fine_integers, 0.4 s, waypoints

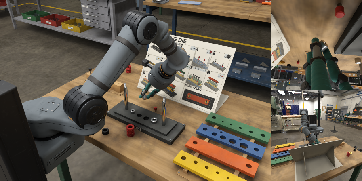R 523 -87 52, 13 58 -80, -69 -53 -49, 25. Base. Camera -295 -628 686, 69 50 -53, 57 -82 -3
52334,-8739,5199,-23061,9957,1594,2547,0,0,0

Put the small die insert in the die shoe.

52716,-7748,5391,-22146,6665,821,2252,-1,11,0
